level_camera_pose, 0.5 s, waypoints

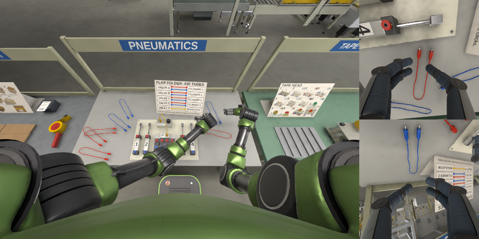R 363 749 510, -39 72 57, -90 -19 -39, 27, tips 0 -22 146, 12 22 147, -12 21 147. L 187 834 414, 1 100 1, 23 -2 97, 26, tips 0 22 146, 12 -21 147, -12 -21 146. Base. Head 0 60. Camera 937, 0 87 50, 100 0 0
R591687377461572557410481461027t500500500i500500500m500500500 L547709354501600501523498597026t500500500i500500500m500500500 B500500500 E500500

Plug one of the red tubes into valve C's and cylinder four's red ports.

R591689378461572557410481462027 L547719354500600500523500597027m500500501
